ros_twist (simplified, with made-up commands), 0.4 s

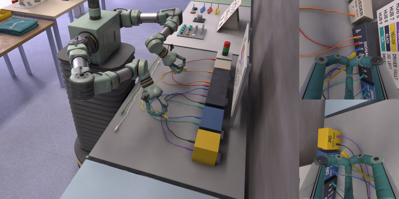R 525 -352 140, 58 -29 -76, -67 36 -65, 2, tips 0 -7 129, 9 4 132, -8 3 132. L 518 60 142, 65 29 -70, 62 32 71, 2, tips 0 7 129, 10 -4 132, -9 -4 132. Base. Camera 733 -1167 896, -25 74 -62, 95 32 1

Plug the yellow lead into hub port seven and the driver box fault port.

right_twist: {linear: {x: 0.153, y: 0.075, z: -0.082}, angular: {x: -0.05, y: -0.07, z: 0.66}}
right_gripper: {position: 0.000}
right_thumb: {thumb_x: 0.000, thumb_y: 0.000, thumb_z: 0.000}
right_index: {index_x: 0.000, index_y: 0.000, index_z: 0.000}
right_middle: {middle_x: 0.000, middle_y: 0.000, middle_z: 0.000}
left_twist: {linear: {x: 0.157, y: -0.150, z: -0.073}, angular: {x: 0.09, y: -0.17, z: -0.58}}
left_gripper: {position: 0.000}
left_thumb: {thumb_x: 0.000, thumb_y: 0.000, thumb_z: 0.000}
left_index: {index_x: 0.000, index_y: 0.000, index_z: 0.000}
left_middle: {middle_x: 0.000, middle_y: 0.000, middle_z: 0.000}
cmd_vel: {linear: {x: 0.000, y: 0.000}, angular: {z: 0.000}}
